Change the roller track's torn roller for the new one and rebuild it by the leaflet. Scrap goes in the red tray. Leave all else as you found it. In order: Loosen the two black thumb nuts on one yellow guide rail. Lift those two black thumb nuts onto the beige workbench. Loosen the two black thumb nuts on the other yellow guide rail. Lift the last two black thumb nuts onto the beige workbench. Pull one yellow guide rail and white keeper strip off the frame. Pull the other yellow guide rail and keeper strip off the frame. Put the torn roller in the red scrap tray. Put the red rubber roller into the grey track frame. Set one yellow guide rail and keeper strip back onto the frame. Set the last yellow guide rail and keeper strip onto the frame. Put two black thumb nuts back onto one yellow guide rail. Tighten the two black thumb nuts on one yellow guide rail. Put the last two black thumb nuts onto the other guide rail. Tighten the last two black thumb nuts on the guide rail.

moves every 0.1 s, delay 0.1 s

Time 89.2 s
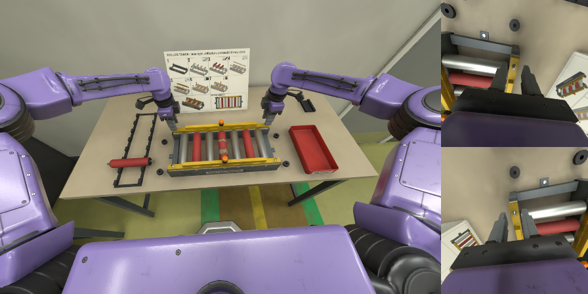C558 R552630365500600500509500400032e600555299 L448630356500600501491499600032e407545288 E496557

R501520500 L500520499
R501523499 L500522500
R500522499 L500522500
R500517500 L500517500500500500500
R499511500 L500512500
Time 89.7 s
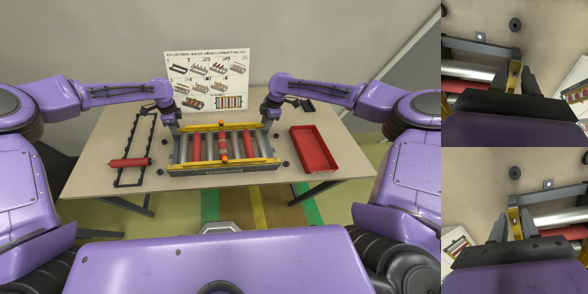C558 R552638364500600500509500400032e600557300 L448638355500600500491500600032e407548290 E496557

R500505500
L500502500
R500501499
hold
R500500500500500500468 L500499500500500500468
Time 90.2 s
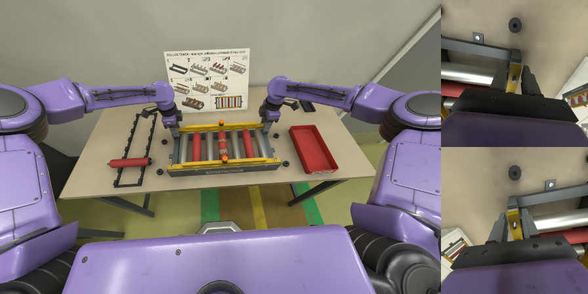C558 R552640364500600500509500400032e599559301 L448641355500600500491500600032e408550291 E496557

hold
hold
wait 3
R500496500 L500496499
R500491499 L500491499
R500482499 L500482499
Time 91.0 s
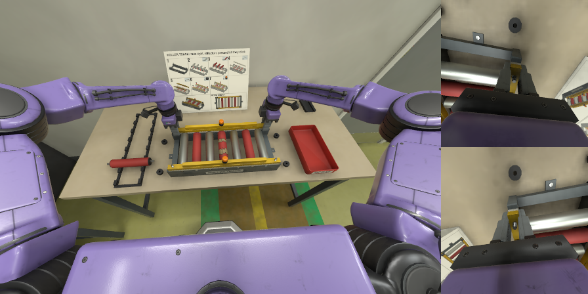C558 R552640364500600500509500400020e599559300 L448640355500600500491500600020e408550290 E496557

R500475499e503492496 L500475499e496492495
R500469499e503491495 L500470499
R500468501 L500468501
R499471508 L499471508
R498476518 L498475518
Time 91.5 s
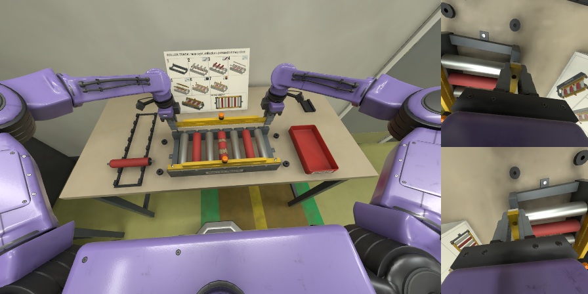C558 R552629365500600500509500400020e600555299 L448629356500600500491500600020e407546288 E496557

R497484535 L497484535
R497492550 L496493550
R496504555 L496504556500500500500
R497516551 L496516551
R498533535 L498533535
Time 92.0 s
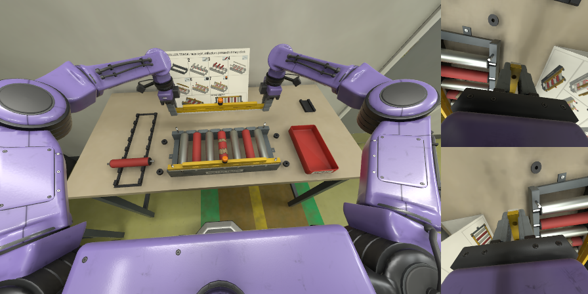C558 R550626384499600499509499400020e583559307 L446626375501600499492501600020e420554297 E496557

R499547519e476534512 L499547519
R500557507e487535508 L499557507
R500559502 L500560502
R500553500 L500553500
R500542500 L500542500
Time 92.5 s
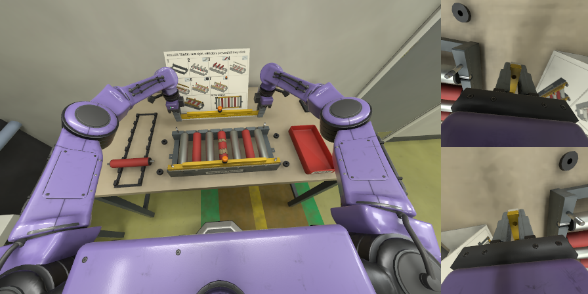C558 R550646389499600499509499400020e576571312 L446646380501600499492501600020e426568301 E496557

R500527499 L499527500
R500515499 L500515499
hold
hold
hold
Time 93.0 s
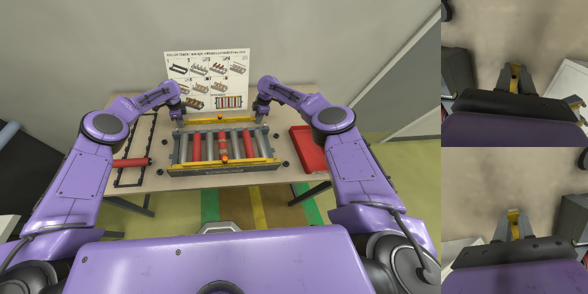C558 R550656389499600500509500400020e573578312 L446656380501600500491500600020e429575302 E496557

hold
R500500499500500499510 L500500500500500501510
hold
hold
hold
R500497500 L499498499
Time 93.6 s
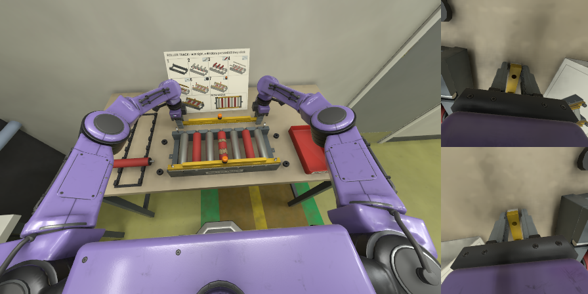C558 R550656389500600500509500400030e573578312 L446656380500600500491500600030e429575302 E496557

R500493500 L500493499
R500482500 L500482500
R500469499 L500469500e492484498
R500455499 L499454500
R500444499 L500444499
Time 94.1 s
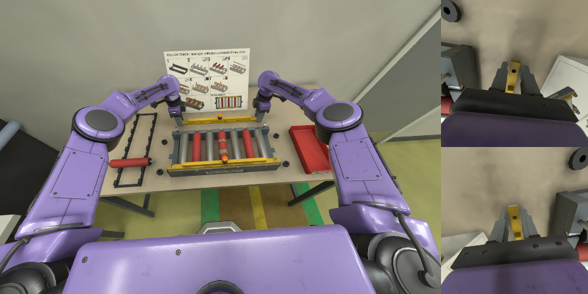C558 R550649389500600500509500400030e574574312 L446649380500600500491500600030e428572302 E496557

R500442494 L500442494
R502448486e522469490 L501448485
R503461472e535470484 L502461472
R504476456e546472477 L503476456e463461477
R504489443e551475471 L504489443e459464472
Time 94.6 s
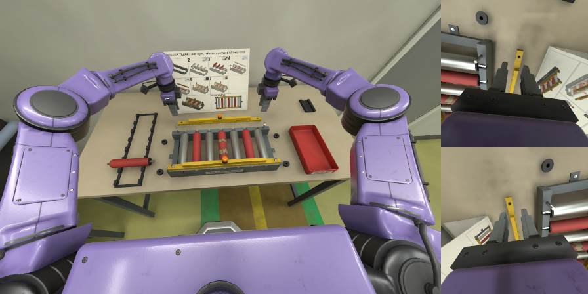C558 R550627383500600500509500400030e583561308 L446628374500600501491499600030e421556298 E496557

R504497435e551480467 L504496435e459468469
R504499432e547485466 L505499432e464471468
R505501431e543490465 L505500431e468476468
R505501432e540495464 L505501431e472479468
R505501432e537499464 L505501431e475482468
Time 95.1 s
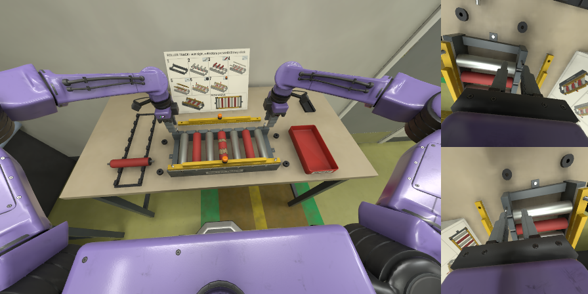C558 R553626356500600501509501400030e604552295 L449626347500600501491499600030e404542284 E496557

R504501432e534502464 L505501432e477485469
R504501431e532506463 L505501432e479487469
R504503436 L504503436e482490472
R504506444 L504506443e486493477
R503509458 L503509457
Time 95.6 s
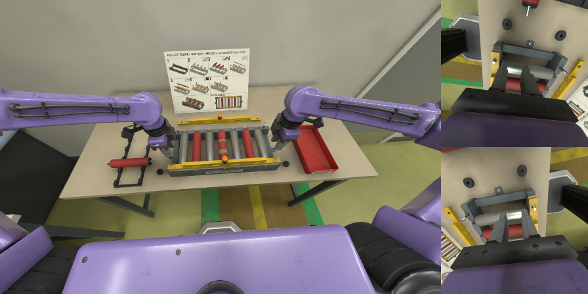C558 R555626327500600501509501400030e620553279 L451626318500600501491499600030e394535270 E496557

R502511474 L502510474
R501509487 L501509488
hold
hold
hold
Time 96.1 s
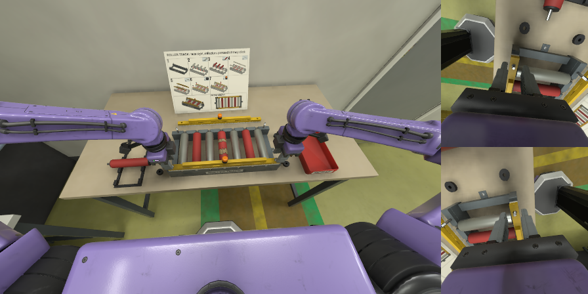C558 R556629318500600500509500400030e625557272 L452629309500600500491500600030e392534266 E496557

hold
R500503500 L500504499
R500508500 L500508500
R500515500 L500515500
R500520500 L500519500
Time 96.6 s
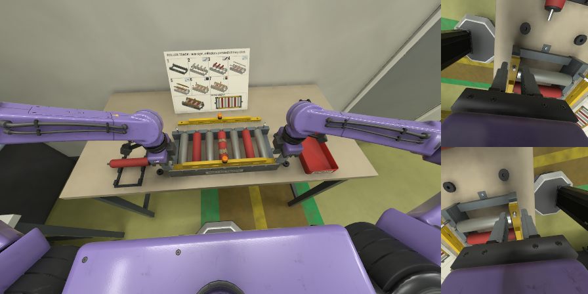C558 R556631318500600500509500400030e625557273 L452631309500600500491500600030e392534267 E496557

R500522500 L500522499
R500521500 L500521499
R500517500 L500517499e501508509
R500512500 L500511500
L500506500
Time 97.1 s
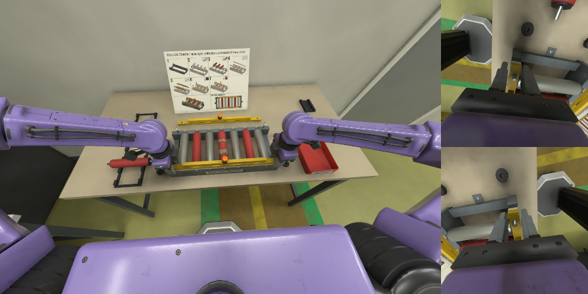C558 R556640318500600500509500400030e624559276 L452640308500600500491500600030e393537272 E496557

hold
hold
hold
R500500499500501500470 L500500500500500500470
hold
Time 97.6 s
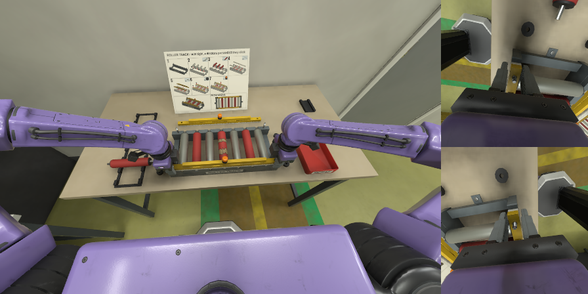C558 R556641318500600500509500400030e624559276 L452641309500600500491500600027e393538272 E496557

hold
R500500500
R500500500500500500500
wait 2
R500496500 L500496500
R500491500 L500491500
R500483500 L500482500
R500476500 L500476499
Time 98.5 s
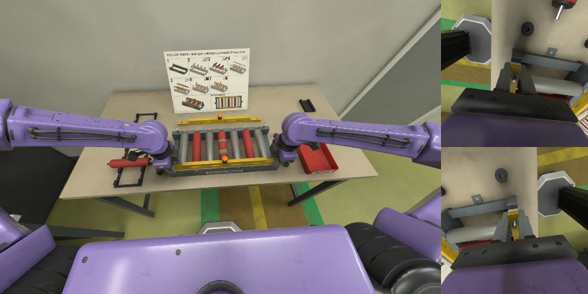C558 R556639317500600500508500400020e624559274 L452639308500600500492500600020e393537271 E496557

R500470499e502495493 L500470499
R500468501e501494494 L500469501
R499471508e498492499 L500471508
R498476519 L499476519
R497484536 L498484536
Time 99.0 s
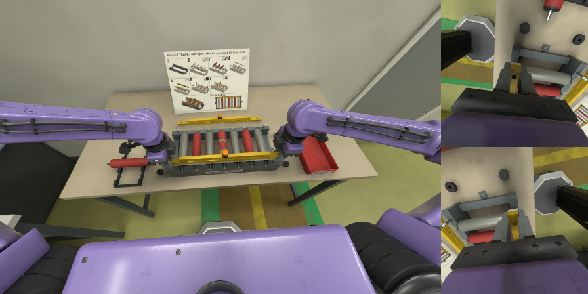C558 R556628318500600500508500400020e625556273 L452628309500600500491500600020e392533266 E496557

R496491551 L496491551e512506521
R495497562 L496497562e516511528
R495499568 L495500567e519514532
R495499569 L495500569e522516533
R495499569 L495499569e525518533
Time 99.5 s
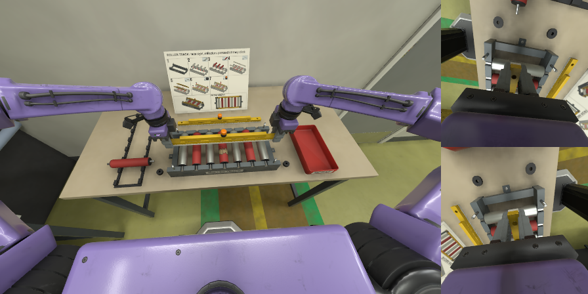C558 R554624342500600499509499400020e611550287 L450624333500600499492501600020e399537277 E496557

R495499568 L495499568e528520533
R495500567 L496500567e531524533
R496506562 L496506562
R496516553 L497516553
R497532536 L498532536
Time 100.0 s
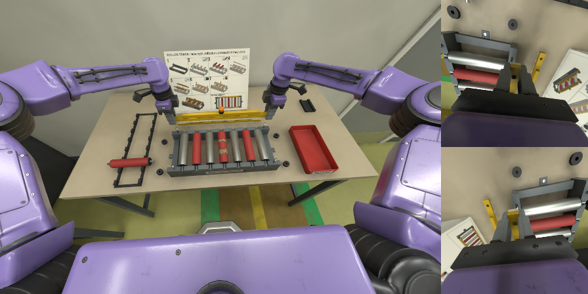C558 R551625371499600499509499400020e593555302 L447625362501600498492502600020e412548292 E496557

R498547520e482530517 L499547520
R499557508 L500557508
R500560502 L500560502
R500553500 L500553500
R500543499 L500542499
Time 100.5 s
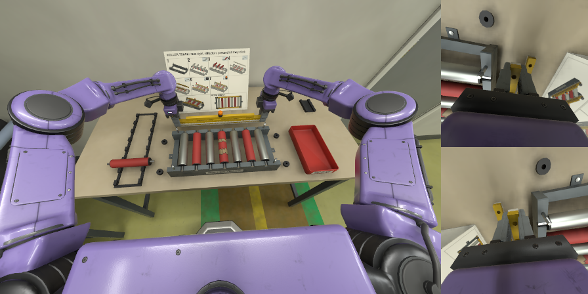C558 R551644379499600499509499400020e588565307 L447644370501600499492501600020e417559297 E496557

R500527499 L500527500e503517504
R500515499 L501515499
R501506499 L501506499
R500502499
hold
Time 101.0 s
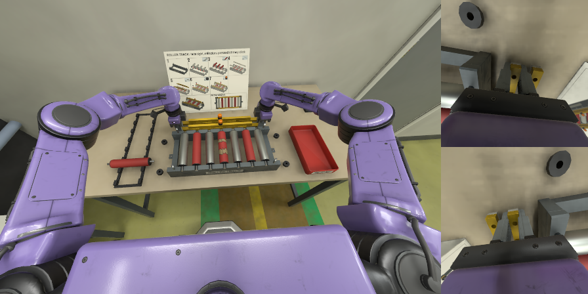C558 R551656379499600500509500400020e586571309 L447656370501600500492500600020e418566299 E496557

hold
R500500499500500499510 L500500499500500501510
hold
hold
hold
